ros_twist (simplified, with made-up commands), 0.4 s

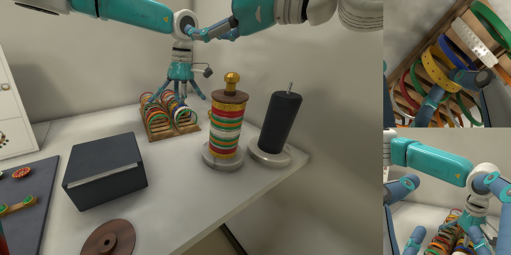R 434 217 1106, 16 99 0, 70 -11 -71, 79, tips 0 -47 123, 46 0 123, 0 46 123, -46 0 123. L 521 354 874, -8 5 -100, -54 -84 0, 12, tips 0 12 123, 93 0 111, 0 -13 123, -95 0 110. Base. Head 34 31. Camera 151 51 1064, 70 48 -52, 56 -83 0

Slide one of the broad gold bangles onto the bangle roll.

right_twist: {linear: {x: 0.004, y: 0.014, z: -0.002}, angular: {x: 0.00, y: 0.00, z: 0.00}}
right_gripper: {position: 0.079}
right_thumb: {thumb_x: 0.000, thumb_y: 0.000, thumb_z: 0.000}
right_index: {index_x: 0.000, index_y: 0.000, index_z: 0.000}
right_middle: {middle_x: 0.000, middle_y: 0.000, middle_z: 0.000}
right_ring: {ring_x: 0.000, ring_y: 0.000, ring_z: 0.000}
left_twist: {linear: {x: 0.002, y: 0.000, z: 0.025}, angular: {x: 0.00, y: 0.00, z: 0.00}}
left_gripper: {position: 0.000}
left_thumb: {thumb_x: 0.000, thumb_y: -0.009, thumb_z: -0.008}
left_index: {index_x: -0.012, index_y: 0.000, index_z: 0.012}
left_middle: {middle_x: 0.000, middle_y: 0.015, middle_z: -0.010}
left_ring: {ring_x: 0.014, ring_y: 0.000, ring_z: 0.011}
cmd_vel: {linear: {x: 0.000, y: 0.000}, angular: {z: 0.000}}
head: {pan: 0.00, tilt: 0.00}
